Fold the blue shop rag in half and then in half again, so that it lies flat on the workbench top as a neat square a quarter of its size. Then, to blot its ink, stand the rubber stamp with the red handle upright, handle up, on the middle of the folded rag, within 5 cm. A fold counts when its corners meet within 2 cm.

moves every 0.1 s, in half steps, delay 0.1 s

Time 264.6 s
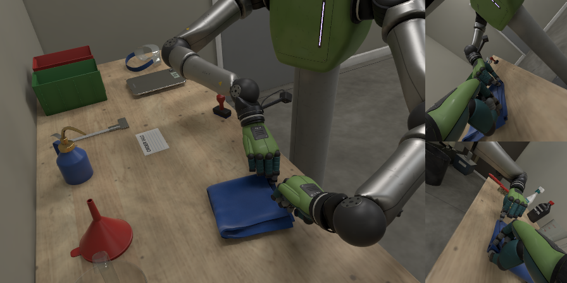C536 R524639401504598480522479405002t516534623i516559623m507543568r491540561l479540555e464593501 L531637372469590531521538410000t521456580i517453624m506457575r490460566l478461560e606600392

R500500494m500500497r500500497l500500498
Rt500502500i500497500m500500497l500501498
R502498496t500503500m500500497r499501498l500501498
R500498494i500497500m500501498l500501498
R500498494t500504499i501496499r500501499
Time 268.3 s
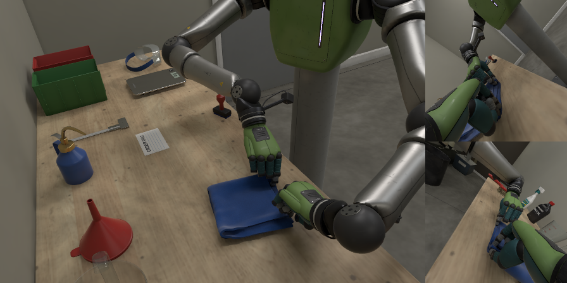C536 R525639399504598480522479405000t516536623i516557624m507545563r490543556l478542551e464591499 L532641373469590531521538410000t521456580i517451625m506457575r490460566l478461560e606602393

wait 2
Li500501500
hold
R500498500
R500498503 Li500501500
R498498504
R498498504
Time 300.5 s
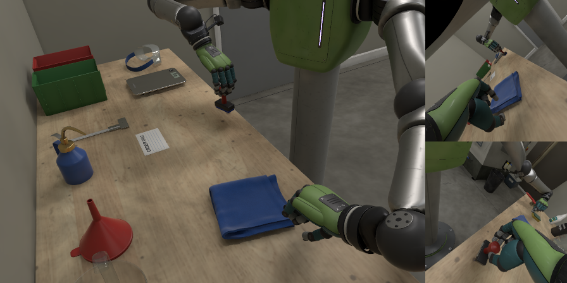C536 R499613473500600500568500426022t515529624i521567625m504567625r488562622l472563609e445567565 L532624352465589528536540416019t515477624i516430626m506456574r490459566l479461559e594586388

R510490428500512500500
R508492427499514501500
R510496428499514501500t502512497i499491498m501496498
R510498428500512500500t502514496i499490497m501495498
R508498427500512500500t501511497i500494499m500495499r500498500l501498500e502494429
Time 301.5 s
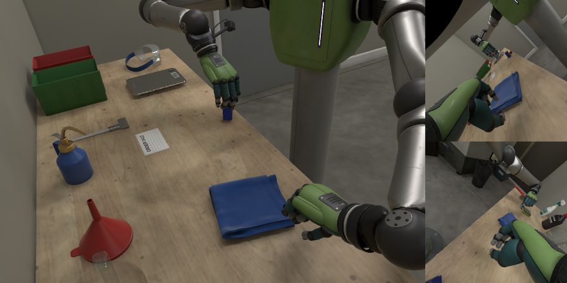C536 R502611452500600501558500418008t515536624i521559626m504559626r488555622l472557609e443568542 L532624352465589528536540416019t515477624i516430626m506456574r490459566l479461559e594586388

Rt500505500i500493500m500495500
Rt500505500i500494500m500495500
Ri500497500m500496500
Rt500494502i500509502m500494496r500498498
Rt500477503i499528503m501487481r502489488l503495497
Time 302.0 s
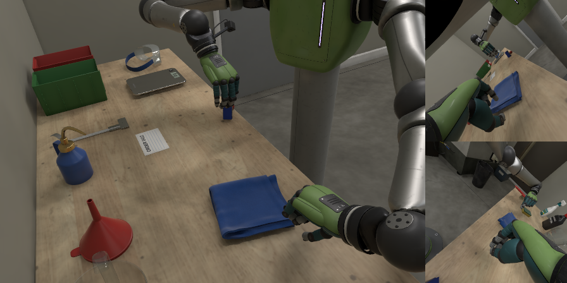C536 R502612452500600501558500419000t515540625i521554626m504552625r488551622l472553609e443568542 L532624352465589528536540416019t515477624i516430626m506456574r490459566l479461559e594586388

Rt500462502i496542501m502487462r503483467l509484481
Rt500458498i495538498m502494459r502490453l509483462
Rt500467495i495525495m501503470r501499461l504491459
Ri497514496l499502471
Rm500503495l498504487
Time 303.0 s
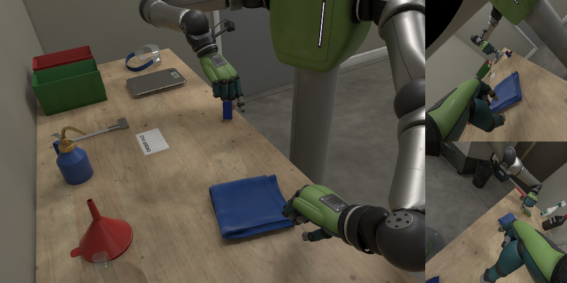C536 R502612452499600499560500420070t515489623i515604624m506543575r490540566l479539560e443568543 L532624352465589528536540416019t515477624i516430626m506456574r490459566l479461559e594586388

R494506517486486508500
R491508519484484509500t500504501i499497501
R492508521483484511500t501505502i500494502m500500499r500500499
R492510524481484512500t500501500i500499500
R489510524481482512500t500501500i500499500r501500500
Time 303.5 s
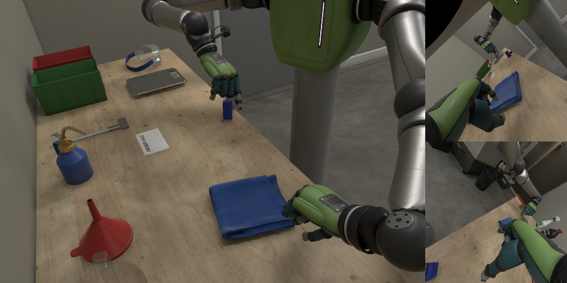C536 R499614457491598482571494430061t515495625i515599626m506543574r490540566l479539560e444570554 L532624352465589528536540416019t515477624i516430626m506456574r490459566l479461559e594586388

R491512525481480512500t500503501i500497501m500500499r500500499l500500499
R492512524480480513500t500502500i500497500m500500501r500500501l501500500
R493512525477480513500t500503500i500496500m500500501
R495514527478480512500t500501499r500500501
R495516527480480513500t500505499i500498499
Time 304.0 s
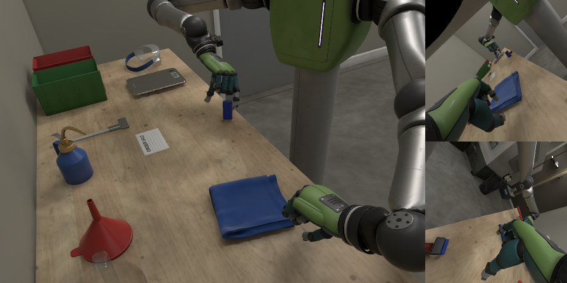C536 R497617463484591461584491446058t515497625i515595626m506543574r490540566l479539560e446572568 L532624352465589528536540416019t515477624i516430626m506456574r490459566l479461559e594586388

R498516524478480515500t500499500i500499500
R501516524478480512500t500501500i500494501m500500498r500500498l500500499
R501518524478480512500t500501499i500497500m499500500r500500499l499500500
R502518523480480513500t500507499i500497500m500500501
R503516521481480512500t500507499i500499499m500500501r500500501l500500501
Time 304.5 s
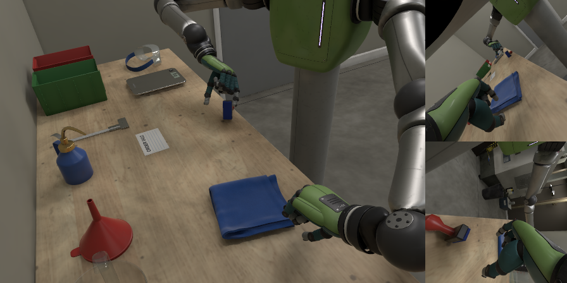C536 R497621469483578440593494465051t515501625i515590626m506543574r490540565l478539559e450572581 L532624352465589528536540416019t515477624i516430626m506456574r490459566l479461559e594586388

R503516521483482511500t500503500i500497500
R504516519483484511500t500504500i500496500l501500500
R505516517484484509500t500504500m500500499
R504514516486486508500t500499500i500501500m500500499
R501510513488490508500t500503500i500497500m501500500
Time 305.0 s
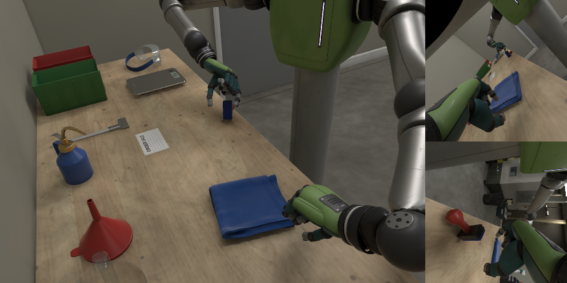C536 R498625473486566426598498480043t515507624i515587626m506544574r490540566l479539560e454572589 L532624352465589528536540416019t515477624i516430626m506456574r490459566l479461559e594586388

R501506507493494504500t500503500m500500499r500500499
Rt500499500i500501500m500500501r500501500
Rt500499500i500501500
Rt500504500i500495500m499500500r500500499l500500499
Rt500503500i500497500m499500500r500499500l500501500
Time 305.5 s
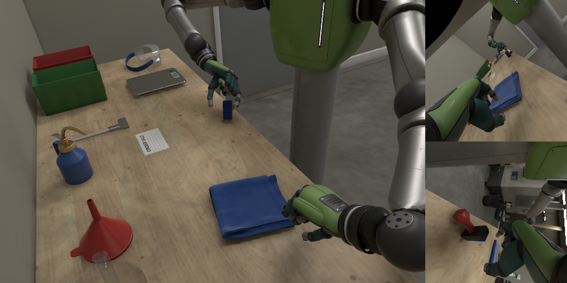C536 R498625474487563424599499483042t515508625i515585626m506543574r490541566l479539559e455572590 L532624352465589528536540416019t515477624i516430626m506456574r490459566l479461559e594586388

Rt500504500i500497500m500500499r500500499
R501500501t500499500i500502500m501500500r500500501l500500501
R503504506501498501500t500499500
R505510514
R505516520501500501500
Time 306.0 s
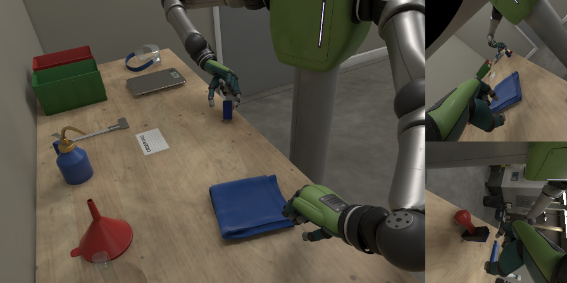C536 R499626475487564424599500484039t515510625i515584626m507544574r490540566l479539560e455572591 L532624352465589528536540416019t515477624i516430626m506456574r490459566l479461559e594586388

R506520524t500502500i500498500
R506520527t500504500i500496500r500500499l500500499
R503520527t500499500i500501500
R503520524t500499500i500500499r499500500
R501518518t500504500i500496500m500500499r500500499
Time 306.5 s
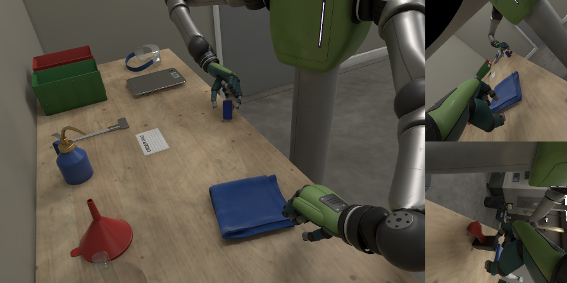C536 R500632482487564424599501483038t515510625i515583626m507544574r490540566l478539559e458570596 L532624352465589528536540416019t515477624i516430626m506456574r490459566l479461559e594586388

R502514514t500503500i500497500m499500500r500500501
R501512510500500500500t500504500i500495500
R500510506t500504500i500496500m500500501r500500501
R500506503
Rt500501500
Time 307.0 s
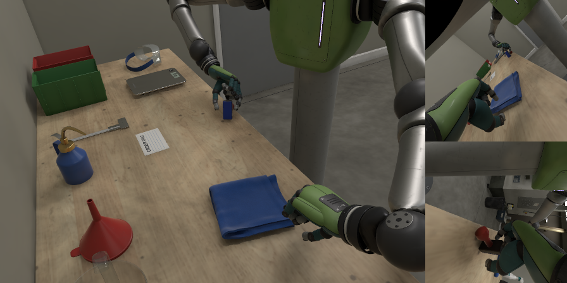C536 R500635485487564424599501483029t515516625i515576625m506543574r490540566l478539559e459570597 L532624352465589528536540416019t515477624i516430626m506456574r490459566l479461559e594586388

Rt500506499i500493499m500500498r500501498l501500499
Rt500501500i499500500m499500500r500501500l501500500
Ri500501500m500500501
Rt500502500i500500501m500500501r500500501l500500501
Rt500504499i500495499r500500499
Rt500501500i500499500r500499500
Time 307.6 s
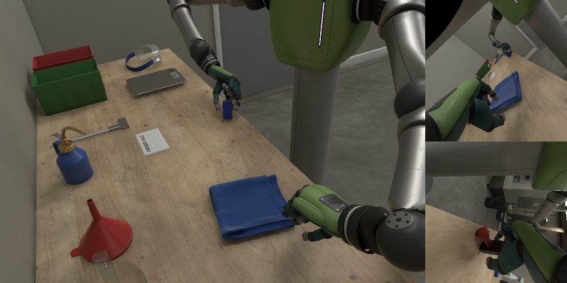C536 R500635485487564424599501483023t515520624i515573626m506543574r490541566l479539559e459570597 L532624352465589528536540416019t515477624i516430626m506456574r490459566l479461559e594586388

Rt500501500i500499500
Rt500502500i500497500
Rt500504500i500495500
Rt500504500i500495500
Rt500504500i500495500
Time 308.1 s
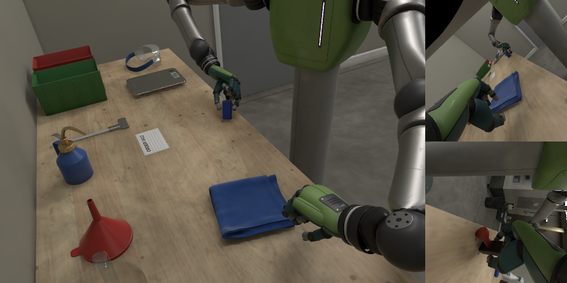C536 R500635485487564424599501483017t515524624i515569625m506543574r490540566l479539560e459570597 L532624352465589528536540416019t515477624i516430626m506456574r490459566l479461559e594586388

Rt500504500i500495500
Rt500501500i500499500
Rt500503499i500496499
Rt500507498i501491497m500500497r500500497l500500497
Rt500508498l501500497
Rt500509498m500500497r500500497
Rm500500497r500500497l501501497
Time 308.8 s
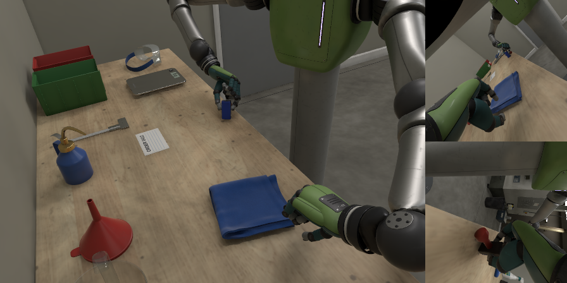C536 R500635485487564424599501483015t515525624i515566625m506543571r490540563l479539557e459570597 L532624352465589528536540416019t515477624i516430626m506456574r490459566l479461559e594586388

Ri501493499m500500497r500500497
Rm500500497r500500497
Rm500500497r500500497l500500498
hold
Rt501508499i501492498m500500497r500501497l500500498
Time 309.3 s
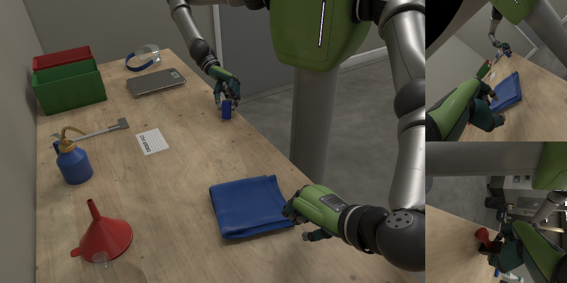C536 R500635485487564424599501483014t515526624i515566626m506544567r491540559l479540553e459570597 L532624352465589528536540416019t515477624i516430626m506456574r490459566l479461559e594586388

hold
Rm500500497l500501498
hold
R500496500m500501498r499501499
R500492500
R500492497
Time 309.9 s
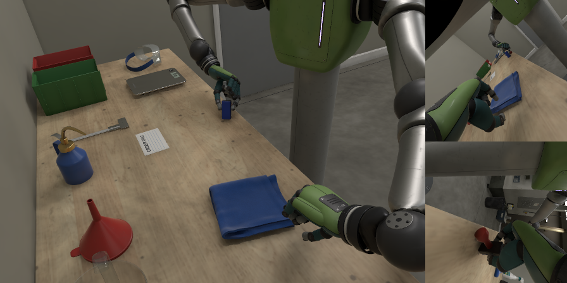C536 R500634485487564424599501483015t515526624i515566625m506544563r490541557l479541551e459570598 L532624352465589528536540416019t515477624i516430626m506456574r490459566l479461559e594586388

R497492494m500501500r500502499l500501500
R496490490
R493492487
R492494483
R491494478
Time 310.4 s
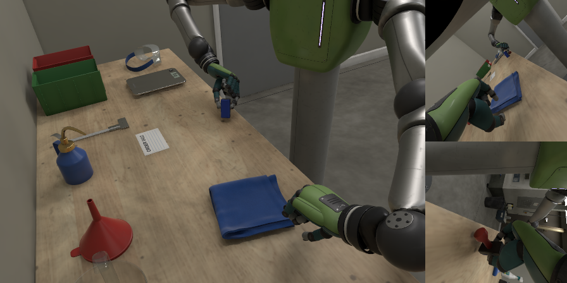C536 R499632482487564424599501483015t515526624i515566625m506545563r490543556l478542551e458571596 L532624352465589528536540416019t515477624i516430626m506456574r490459566l479461559e594586388

R491494476
R490498474
R489500477
R489500480
R492500483
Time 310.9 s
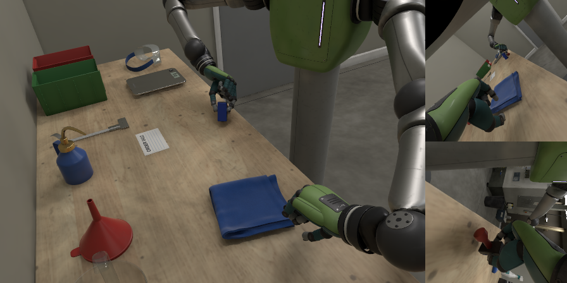C536 R496631476487564424599501483015t515526624i515566625m506545563r490543556l478542551e455574590 L532624352465589528536540416019t515477624i516430626m506456574r490459566l479461559e594586388

R493500487e493498487
R497498491
hold
R500500500
hold
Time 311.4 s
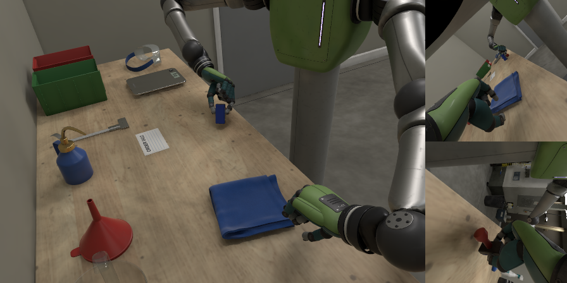C536 R495631473487564424599501483015t515526624i515566625m506545563r490543556l478542551e454574588 L532624352465589528536540416019t515477624i516430626m506456574r490459566l479461559e594586388

hold
R500500497501502499500
R502498493504506499500
R503498486507508499500
R505496479509512497500
R508494473513518496500
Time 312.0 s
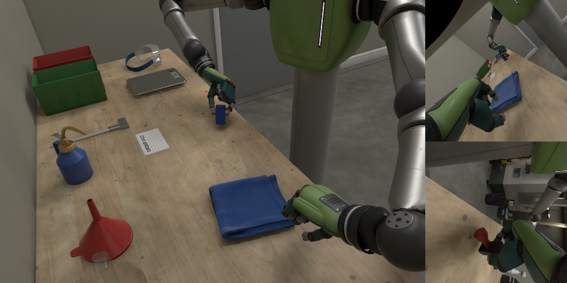C536 R496631471483568428597500477015t515526624i515566625m506545563r490543556l478542551e452574585 L532624352465589528536540416019t515477624i516430626m506456574r490459566l479461559e594586388

R507492469517522495500
R508490462519524494500
R507490458520528492500
R507490458522530491500
R509490456520530489500
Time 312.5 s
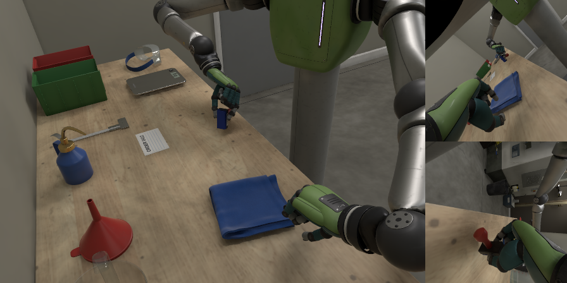C536 R498629461473581447589500455015t515526624i515566625m506545563r490543556l478542551e448580568 L532624352465589528536540416019t515477624i516430626m506456574r490459566l479461559e594586388

R507492455519530488500
R507492455519530488500e493512425
R507492458517528486500
R509492456516528485500
R507492455516528485500
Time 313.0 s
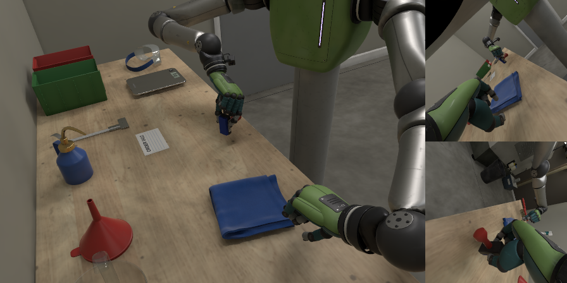C536 R499627450473591470574500432015t515526624i515566625m506545563r490543556l478542551e446584549 L532624352465589528536540416019t515477624i516430626m506456574r490459566l479461559e594586388

R506494456516530485500
R504494458515530484500
R504494458513528482500
R504496458512528481500
R506496456512528481500
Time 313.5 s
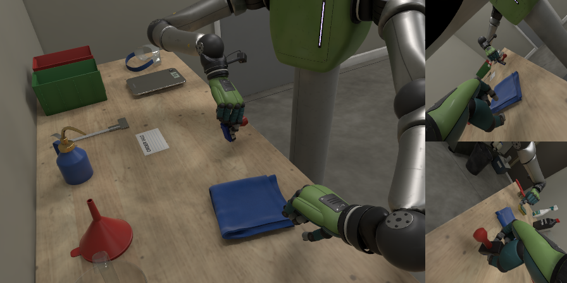C536 R501626438483598490552500415015t515526624i515566625m506545563r490543556l478542551e448587533 L532624352465589528536540416019t515477624i516430626m506456574r490459566l479461559e594586388

R504496458511528482500
R504494458509528481500
R503496459508528479500
R503498459505530479500
R503498459505530479500
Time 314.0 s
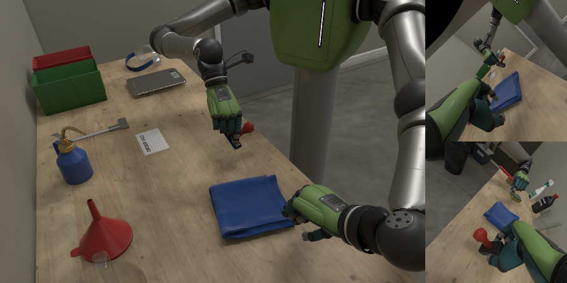C536 R503625427501600501527500404015t515526624i515566625m506545563r490543556l478542551e452589522 L532624352465589528536540416019t515477624i516430626m506456574r490459566l479461559e594586388

R504498461505528479500
R503500462504528477500
R501500460501528477500
R503500459499528479500e512510481
R504500461499530479500
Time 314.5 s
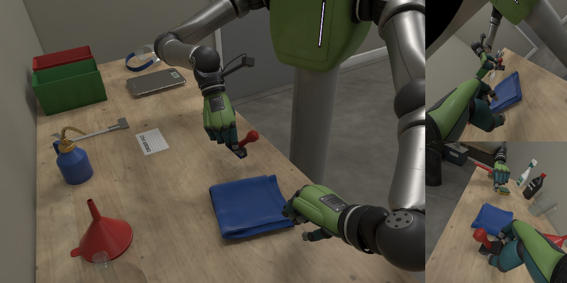C536 R505625416523597500501500400015t515526624i515566625m506545563r490543556l478542551e456593516 L532624352465589528536540416019t515477624i516430626m506456574r490459566l479461559e594586388

R504500461498530477500
R503502462497528479500
R503502462497528479500
R506502462495528477500
R506502462494528479500
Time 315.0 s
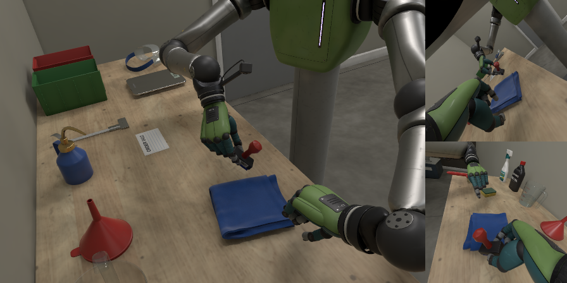C536 R507625405542590489473501404015t515526624i515566625m506545563r490543556l478542551e461599512 L532624352465589528536540416019t515477624i516430626m506456574r490459566l479461559e594586388

R504504463492530480500
R505504465489530480500t502509498
R505506465489528480500
R505504465488528481500
R505504465488530481500
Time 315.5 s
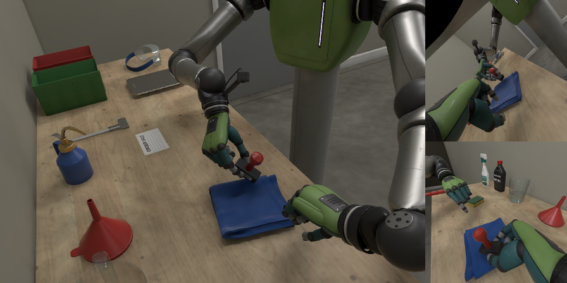C536 R508626394553579469449500414015t516526624i515566625m506545563r490543556l478542551e467608510 L532624352465589528536540416019t515477624i516430626m506456574r490459566l479461559e594586388

R507504466488528484500
R507506469489524485500
R505506473488522487500
R504504477490518490500e526524495
R502502482492514491500
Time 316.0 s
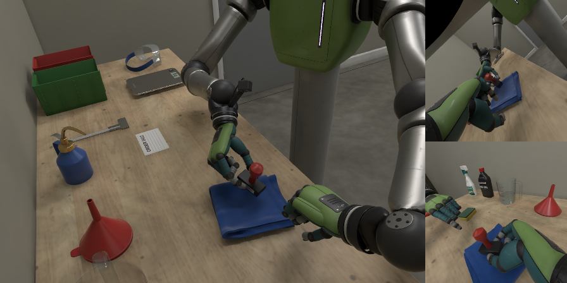C536 R510626385554567449431501428015t516526624i515566625m506545563r490543556l478542551e476616508 L532624352465589528536540416019t515477624i516430626m506456574r490459566l479461559e594586388

R503502486493512493500
R503504492494510497500
R502502493496506498500
hold
hold
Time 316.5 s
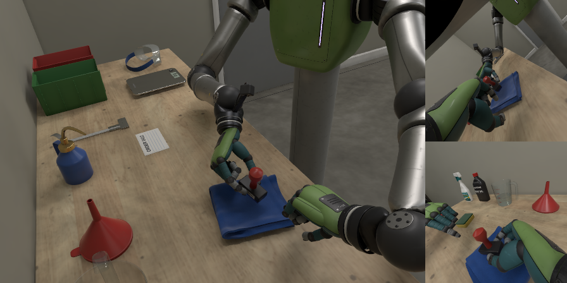C536 R510627382552563443426500433015t516526624i515566625m506545563r490543556l478542551e480619507 L532624352465589528536540416019t515477624i516430626m506456574r490459566l479461559e594586388

hold
Rt500508498
R499504501499500499500
R499508501497500497500
R499510501497500497500
R499512501497500497500
R497512503497500497500
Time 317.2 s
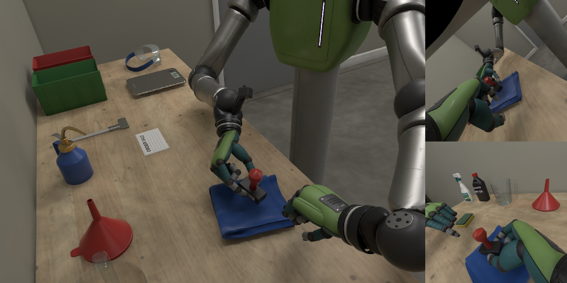C536 R510629383554561441426500433015t516526624i515566625m506545563r490543556l478542551e481621508 L532624352465589528536540416019t515477624i516430626m506456574r490459566l479461559e594586388

R497512503497500497500
R499510501497500497500
R499512501497500497500
R499512501497500497500
R500510500
